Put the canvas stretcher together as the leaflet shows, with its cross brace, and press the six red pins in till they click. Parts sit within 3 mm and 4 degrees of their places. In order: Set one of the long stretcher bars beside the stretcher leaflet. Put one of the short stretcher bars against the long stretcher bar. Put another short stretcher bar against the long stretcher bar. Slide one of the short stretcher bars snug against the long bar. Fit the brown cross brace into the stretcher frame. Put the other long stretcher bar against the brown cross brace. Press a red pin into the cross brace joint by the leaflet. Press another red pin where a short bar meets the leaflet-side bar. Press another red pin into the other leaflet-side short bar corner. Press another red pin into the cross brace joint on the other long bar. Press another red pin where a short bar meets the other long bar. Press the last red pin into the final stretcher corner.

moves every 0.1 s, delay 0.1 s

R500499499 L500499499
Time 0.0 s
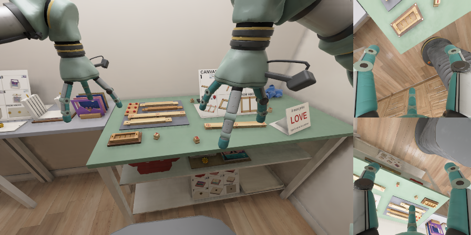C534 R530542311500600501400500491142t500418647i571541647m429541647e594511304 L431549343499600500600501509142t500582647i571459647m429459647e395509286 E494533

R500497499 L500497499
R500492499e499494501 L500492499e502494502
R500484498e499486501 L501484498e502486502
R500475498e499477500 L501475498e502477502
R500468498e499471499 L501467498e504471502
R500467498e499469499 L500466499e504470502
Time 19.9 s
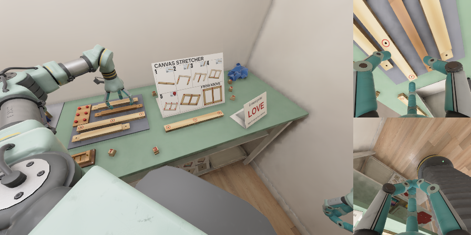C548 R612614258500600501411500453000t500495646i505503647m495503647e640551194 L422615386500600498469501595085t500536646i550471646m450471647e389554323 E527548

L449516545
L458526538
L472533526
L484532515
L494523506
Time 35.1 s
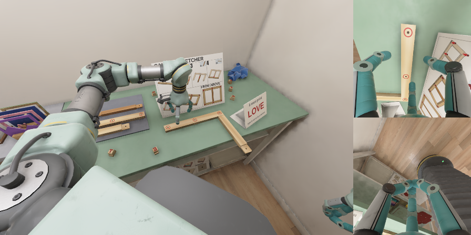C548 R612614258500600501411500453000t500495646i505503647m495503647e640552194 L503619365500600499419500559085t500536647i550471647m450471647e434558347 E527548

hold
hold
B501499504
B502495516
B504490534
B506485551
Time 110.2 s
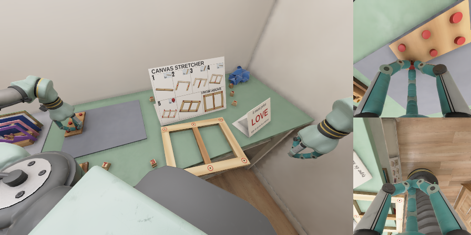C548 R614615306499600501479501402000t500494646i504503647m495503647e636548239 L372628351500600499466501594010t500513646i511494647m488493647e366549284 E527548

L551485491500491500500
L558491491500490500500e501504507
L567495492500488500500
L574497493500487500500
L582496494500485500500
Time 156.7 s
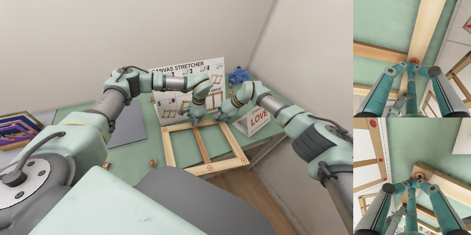C548 R557633368466592519498519402000t500494646i504503646m494502647e590570289 L525631359500600500417500556000t500503644i505495647m495495646e455564349 E527548

Lt500473480
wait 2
L500505498
L500498498
L500492499
L500487499
L500486499500499500500t500472479
L500489499
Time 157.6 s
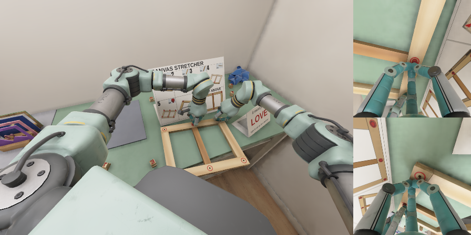C548 R556633368466592519498519402000t500494646i504503646m494502647e590569289 L525629359500600499417501556000t500503645i505495647m495495646e455563349 E527548

hold
hold
hold
L500497499
L499486499t500477483i469520470m530519471
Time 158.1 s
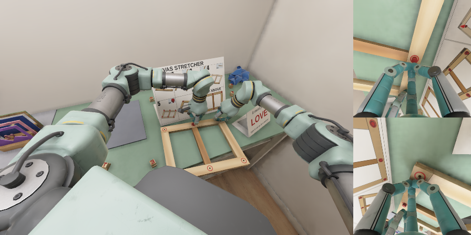C548 R556633368466592519498519402000t500494646i504503646m494502647e590569288 L525627359500600499417500556000t500503645i505495647m495495646e455561349 E527548

R499504497 L496475498500501500500t500495494i487510487m513509488
R499493497 L483472493500502500500t500514500i509497498m492497498
R500478495 L468477487500504500500t500519501i516493500m485492500
R505459485 L453484481500505500500t500517502
R512446470i464479463 L445489477500506500500
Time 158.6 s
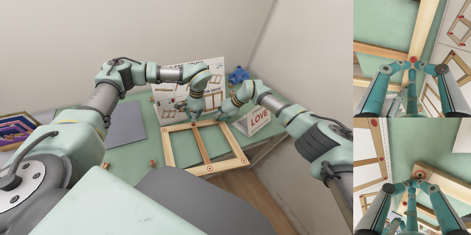C548 R556631367466592518498518402000t500494646i504503647m495502647e590569287 L519619356500600499418500558016t500517645i513492645m487492645e450557348 E527548

R518453450 L437492474500507500500
R523469434 L431494472500508501500
R529484425499500499500 L423497472500509501500
R535493421498500498500 L417500474499509501500
R544497423497499496500 L415502478499510500500
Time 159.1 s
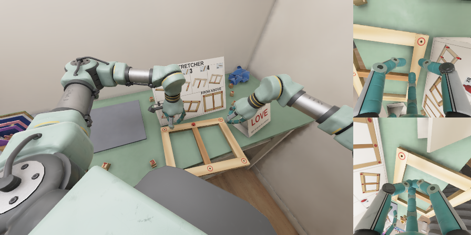C548 R564617347467592519498519402000t500494646i504503647m495502647e611561275 L493617347500600500425500566031t500524646i521488647m479488646e425554345 E527548

R553499427495499493500 L414502483499510500500
R562497436493499489500 L414500487500510500500
R568495444491500485500 L413498491500510501500
R573494453490500483500 L411497495500510501500
R574494460489500482500 L410496499500511501500
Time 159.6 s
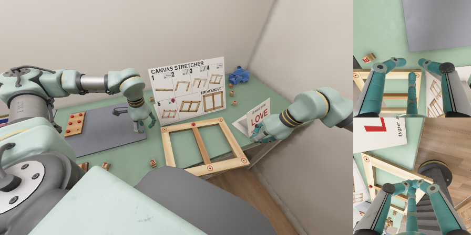C548 R586616321479597512500513401000t500494646i504503647m495502647e629556253 L459618342500600500434501575031t500524646i521488647m479488646e393553327 E527548

R566495467490500483500 L410497502500511501500
R554496474492500486500 L412498503500511501500
R535498482495500490500 L413500506500510501500e466498440
L413501510500510501500e474499449
L413500517500510500500e481499458
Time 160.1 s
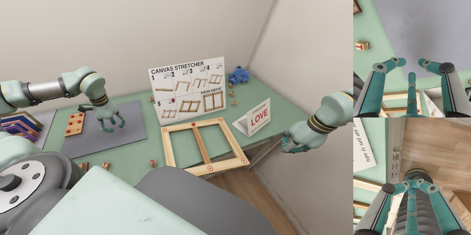C548 R609614310498600502501502400000t500494646i504503647m495502647e634547244 L425617344500600499445501584031t500524646i521488647m479488646e372551300 E527548

L413498522500511500500e487499470
R501498500 L413497527500511500500e493498483
L414498531500510501500e499499496
R501499499 L418499532500509501500
L424502532501509501500
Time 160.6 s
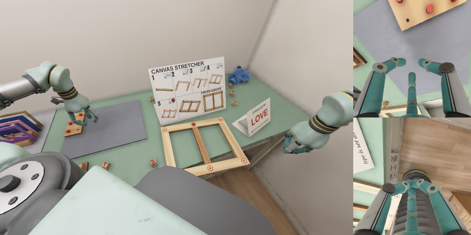C548 R610614310499600501501501400000t500494646i504503647m495502647e634546244 L391617354501600499457502590031t500524646i521488647m479488646e367550287 E527548

L433510530501508501500
L443519526501508501500
L461526518
L477528509
L490521503
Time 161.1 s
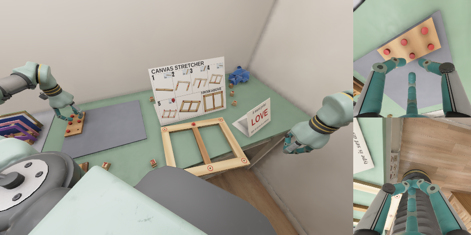C548 R610614310499600501501501400000t500494646i504503647m495502647e634546244 L367623364501600499466502594031t500524646i521488647m479488646e370551294 E527548

hold
L500503499
hold
hold
hold
hold
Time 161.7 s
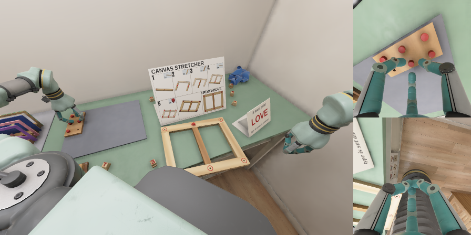C548 R610614310499600501501501400000t500494646i504503647m495502647e634546244 L365628365500600499467501594031t500524646i521488647m479488646e371551297 E527548

hold
L501498498
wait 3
L502504498t500497500i496502500m503502500
L502510497t500496500i495502500m504502500
L503511496i495502500m504502500
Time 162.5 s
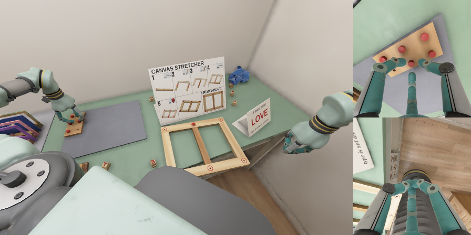C548 R610614310499600501501501400000t500494646i504503647m495502647e634546244 L366628364500600499467501594029t500522646i520489647m480488646e370551296 E527548

L502508497t500496500i495503499m504502500
Lt500496500i495503499m504503500
L501501498t500496500i496503500m504503500
Lt500496500i496502500m504503500
Lt500496500i496502500m504502500
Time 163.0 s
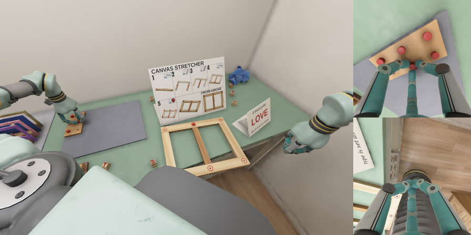C548 R610614310499600501501501400000t500494646i504503647m495502647e634546244 L366632364500600499467501594015t500516646i513493646m486492647e371551297 E527548

Lt500501500i499500500m504502500
L500498499t500496498i494503497m506503497
Lt500487494i484509490m516509490
L500497499t500480489i475514482m524514482
L503486498t500484492i480512487m519511487
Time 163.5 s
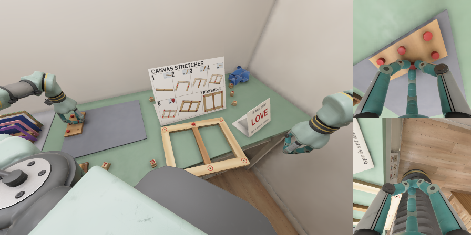C548 R610614310499600501501501400000t500494646i504503647m495502647e634546244 L366632364500600499467501594010t500514646i511494646m489494646e371551297 E527548

L509476496
L524472491t500486492
L539476486500501500500e494499486
L551484481e494500487
L557491478e495501490
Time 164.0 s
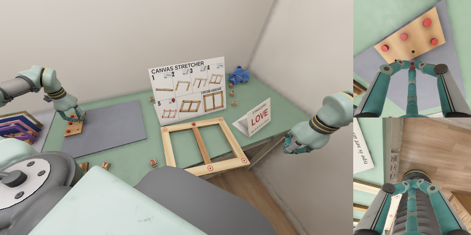C548 R610614310499600501502501400000t500494646i504503647m495502647e634546244 L373624361500600499467501594010t500514646i511494646m489494646e369550293 E527548

L565496476500501500500t500484492i479512486m520511487e497500494
L573498474m520511486e500500501
L581499473e504501510
L586498473t500483491i478512485m521512485e508502519
L588499476500501500500t500482490i477513483m522513484e514503530
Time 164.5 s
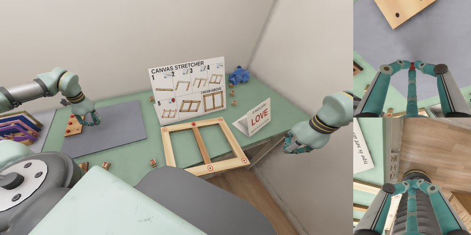C548 R610614310499600501501501400000t500494646i504503647m495502647e634546244 L400623352499600499468500595010t500514646i511494646m489494646e368550290 E527548

L589499480t500481489i476514482m523514483
L590501484t500480488i474515480m525514481
L591501488500501499500i475514481
L592501493e545506567
L594500496500501499500m525515481e557506571
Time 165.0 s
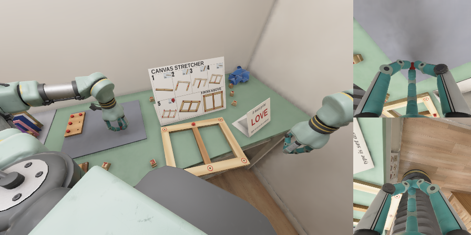C548 R610614310499600501501501400000t500494646i504503647m495502647e634546244 L435624346499600500469500595009t500513645i511494646m489494646e375552306 E527548

L596499499i474515480m525515480e567505572
L597498500e576505569
L595499499500501499500e582505562
L592500499e584507553
L589500500
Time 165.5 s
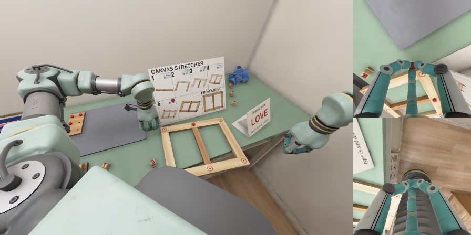C548 R610615310499600501502501400000t500494646i504503647m495502647e634546244 L472624346499600500470500596009t500513645i511494646m489494646e400554332 E527548

L589499502500501500500
L589497508
L588495514
L587496519500501499500
L585497522
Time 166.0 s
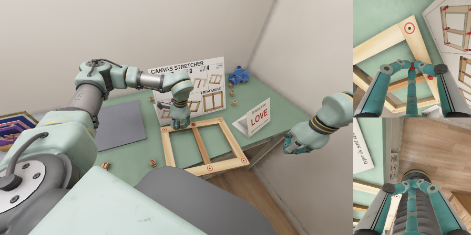C548 R609615310499600501501501400000t500494646i504503647m495502647e634546243 L507624349498600499471500596009t500513645i511495646m490493646e434557347 E527548

L585499524t500480488i473514480m525517481
L583499525501501499500
L576499523
L567498519501501499500
L554499516
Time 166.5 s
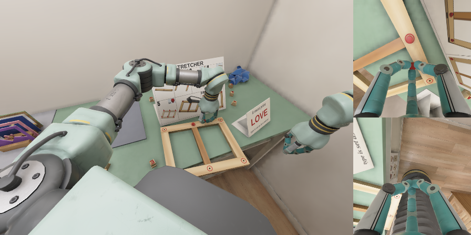C548 R609615309499600501501501400000t500494646i504503647m495502647e633546243 L539624358499600499472501596009t500513645i511495646m489493646e467557348 E527548

L544499515501501499500
L539499514
L537499514
L534500512
L529502511
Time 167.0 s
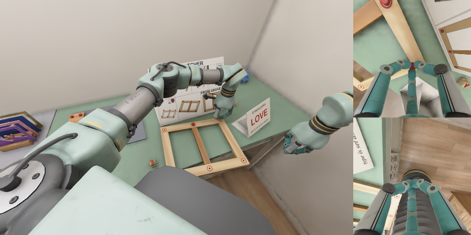C548 R609615309499600501501501400000t500494646i504503647m495502647e633546243 L557624364499600499473501596009t500513645i510495646m489493646e489557342 E527548

L519503506
Li473513480m525517479
hold
hold
hold
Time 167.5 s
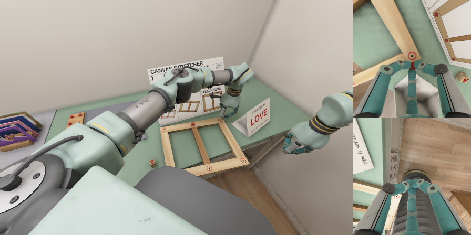C548 R609615309499600501501501400000t500494646i504503647m495502647e633546243 L564626367499600499473501596009t500513645i510494646m489494646e500558336 E527548

hold
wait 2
L496498498
hold
L495498499
hold
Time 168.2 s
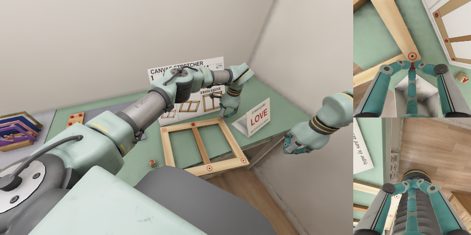C548 R609615309499600501501501400000t500494646i504503647m495502647e633546243 L563625366499600499473500596009t500513645i510494646m489494646e499558336 E527548

hold
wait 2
L496500499
L494501499
L492503499
L492504498
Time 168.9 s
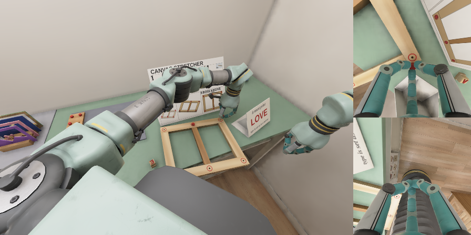C548 R609615309499600501501501400000t500494646i504503647m495502647e633546243 L563626367499600499473500596009t500513645i510494646m489494646e498558337 E527548

L493505498m525518480
L494505499
L496506499
L497506499
L498507499
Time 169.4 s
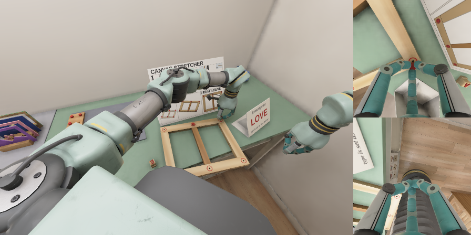C548 R609615309499600501502501400000t500494646i504503647m495502647e633546243 L561628367500600499473500596009t500514645i510494646m489494646e496559338 E527548

L498507499
L498507499
L498507499
L498507499
L498508499
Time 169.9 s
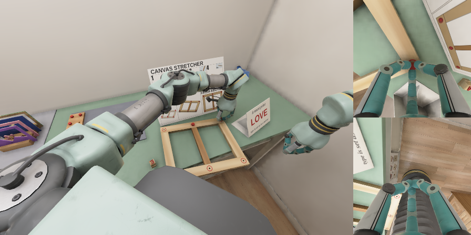C548 R609615309499600501501501400000t500494646i504503647m495502647e633546243 L561631367500600500473500596009t500514645i510494645m489494646e497561337 E527548

L498509498
L498510498t500479487i474513481
L498512498
L498513498
L498511498
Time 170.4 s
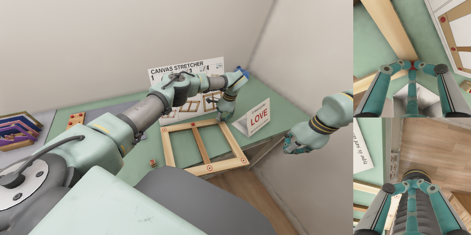C548 R609615310499600501501501400000t500494646i504503647m495502647e634546244 L561633367500600500473500596009t500513645i510494645m489494646e498563337 E527548

L498512498t500480488i474515480m526515480
L498512498499501501500
L498510498
L498507498
L498504498
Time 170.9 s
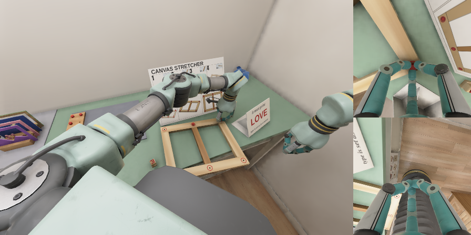C548 R610615310499600501501501400000t500494646i504503647m495502647e634546245 L562633368500600500474500596009t500514645i510495645m489494645e499563337 E527548

L497502497
L497500497
L497499497
hold
hold
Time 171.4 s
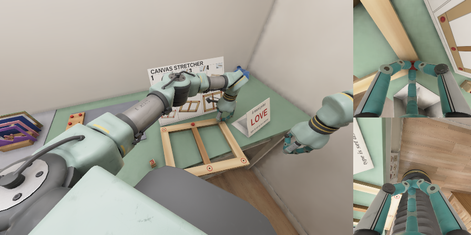C548 R609615310499600501501501400000t500494646i504503647m495502647e633546244 L561633367499600499474500597009t500514645i510495645m489494645e497562337 E527548

hold
Lt500489495i486508492m514508492
L498499498t500499500i499500500m501500500
Lt500501500i501499500m499499500
Lt500502500i502499500m498499500
Lt500503499i503498499m497499499
Lt500507500i508495500m493496500
Lt500509500i508494500m492495500
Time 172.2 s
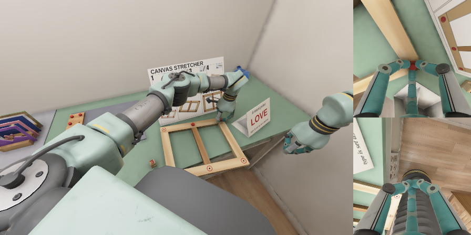C548 R609615309499600501501501400000t500494646i504503647m495502647e633546243 L561633366499600499474501597015t500517645i513493645m486492645e497562337 E527548

Lt500510501i506496501m491494501
Lt500508501m492495501
Lt500500501i503498502m494496502
L498492499
L498480499
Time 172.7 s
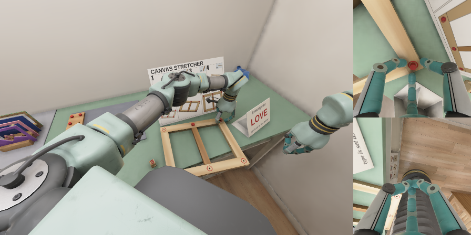C548 R609615309499600501501501400000t500494646i504503647m495502647e633546243 L561633366499600499474501597034t500527646i519489646m477486646e497562337 E527548

L496460499t500498500m502501500
L494439497m503502500
L483428492i500500499
L467427485m502502500
L447439480500499500500
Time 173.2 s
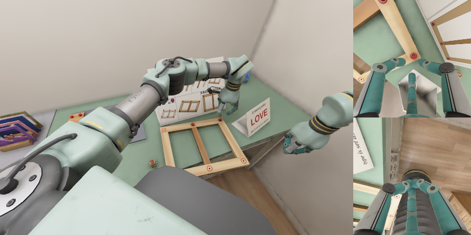C548 R609615309499600501502501400000t500494646i504503647m495502647e633546243 L559615365499600499474500597033t500524646i521488647m478487647e493552339 E527548

L431457478
L420476477m501500500
L413491478499499500500
L410498478
L409501480
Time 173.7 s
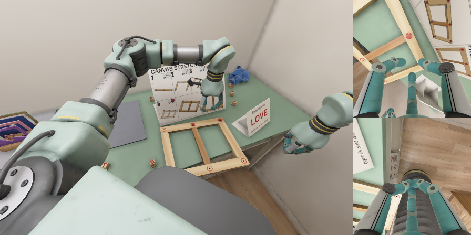C548 R609615309499600501501501400000t500494646i504503647m495502647e634546243 L532601357500600500473500596032t500524646i521488646m479488647e465541348 E527548

L409500481
L408500483499499501500
L408499485
L409499488
L410499492499499500500
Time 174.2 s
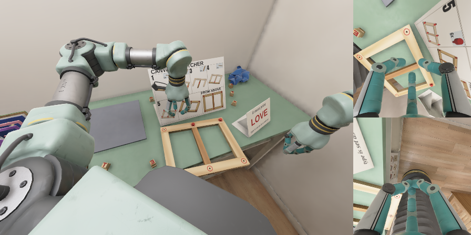C548 R609614309499600501501501400000t500494646i504503647m495502647e634546243 L497602351500600500472500596032t500524646i521488646m479488647e430542346 E527548

L410498498
L411499502
L411500503500499501500
L411501502
L411499503500499501500
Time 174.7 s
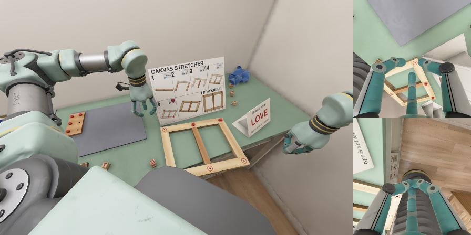C548 R610614310499600501501501400000t500494646i504503647m495502647e634546243 L462602351500600499471501596032t500524646i521488646m479488647e398544330 E527548

L411498505
L411496507500499501500
L411497510500499501500
L412497513
L413498517500499501500
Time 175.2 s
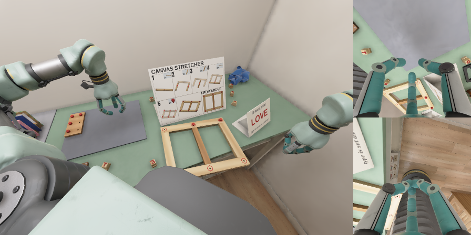C548 R610614310499600501501501400000t500494646i504503647m495502647e634546244 L427601355500600499470501595032t500524646i521488646m479488647e377549309 E527548

L414498521
L415497524
L416497527500499501500
L416499529
L418502530
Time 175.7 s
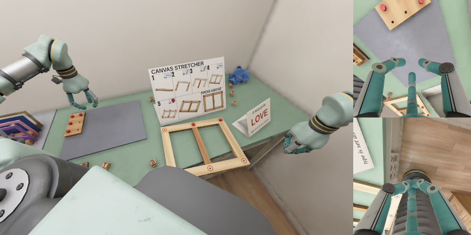C548 R610614310499600501502501400000t500494646i504503647m495502647e634546244 L394601364500600498468502595032t500524646i521488646m479488647e371551298 E527548

L423514529
L431532528501500501500
L444550523
L459562517
L475561511
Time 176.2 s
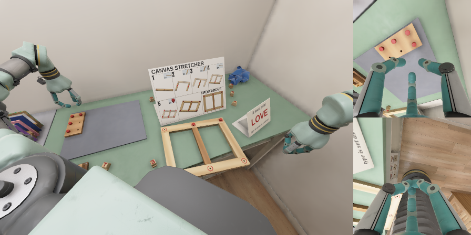C548 R610614310499600501501501400000t500494646i504503647m495502647e634546244 L366612375501600498468502595032t500524646i521488646m479488647e375551305 E527548

L488552505
L496536501
L499520499
hold
hold
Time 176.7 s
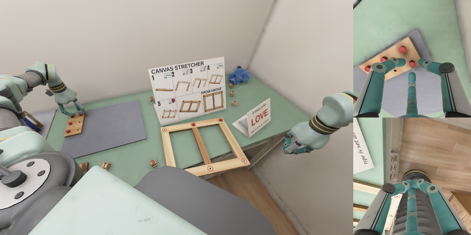C548 R610614310499600501501501400000t500494646i504503647m495502647e634546243 L361629377499600499468501595032t500524646i521488646m479488647e379554311 E527548

hold
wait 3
L502498498
L503497498
L504497498
L503497499
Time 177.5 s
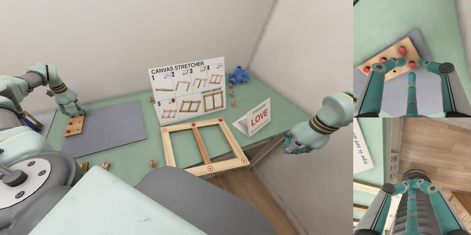C548 R610614310499600501501501400000t500494646i504503647m495502647e634546244 L361629377499600499468501595032t500524646i521488646m479488647e379554311 E527548

hold
hold
L501503498t500495500i496502500m505503500
L500507497
L500508497t500495500
L500505497t500495500i496502500m505503499
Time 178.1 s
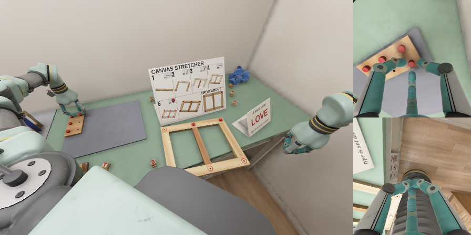C548 R610614310499600501501501400000t500494646i504503647m495502647e634546244 L362630377499600499468501595026t500520647i519489646m482489647e379554311 E527548

Lt500495500i496502500m505503500
Lt500495500i496502500
Lt500495500i496502500m504503500
Lt500495500i496502500m505503500
Lt500501500i496503500m501501500
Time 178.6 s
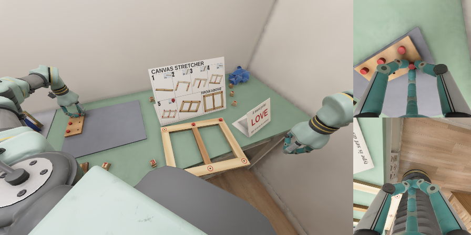C548 R610614310499600501502501400000t500494646i504503647m495502647e634546244 L362632377499600499468501595014t500514647i514492646m488493647e379554311 E527548

Lt500495497i494504497m507504496
Lt500486492i484510490m518510488
L501497498501499500500t500478487i476513482m526514480
L502486498t500483491i481511487m520511486
L506475496501498500500
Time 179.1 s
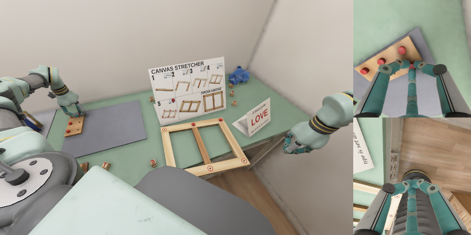C548 R610614310499600501501501400000t500494646i504503647m495502647e634546244 L362632377499600499468501595009t500513646i512493646m490494646e379554311 E527548

L520471490500495500500
L535475483500492500500
L547484478500489500500
L553491476500488500500t500483491i480512486m521512486
L561495473500485499500t500482490i479513485m522512485
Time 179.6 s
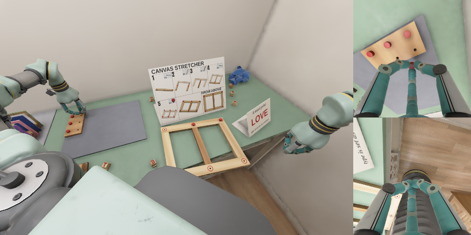C548 R610614310499600501501501400000t500494646i504503647m495502647e634546244 L370624373499600500461500592009t500512646i512493646m490494646e374552303 E527548

L568497470500483499500t500481489i477514483m523513483
L576498470500482499500t500480488i476514482m524514482
L581499471500481499500t500478487i474516480m527515480
L585498474499480499500
L587497476499480499500m527515479
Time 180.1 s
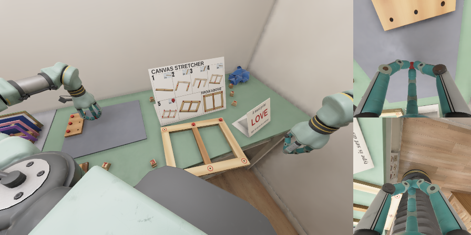C548 R610614310499600501501501400000t500494646i504503647m495502647e634546244 L396623363499600500442500581009t500512646i512493646m490494646e371551298 E527548

L587497478499480499500
L586499479500480500500i480511485m521513483
L498498499500501500500t500503503i503497504m497499503
Lt500502503i502498504m499500503
L453498508t500501503
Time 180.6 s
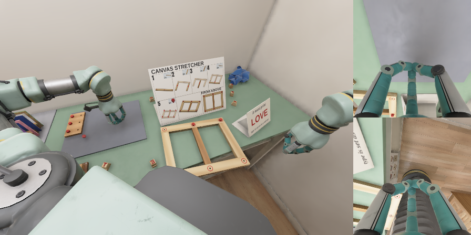C548 R610615310499600501501501400000t500494646i504503647m495502647e634546244 L427623355499600500425500566000t500507644i507497643m495497644e376552307 E527548

Lt500497501i498501501m502502501
Lt500495500i496502500m503502500
Li495502500
Lt500494497i493504496m507504496
Lt500484491i482510488m519511487
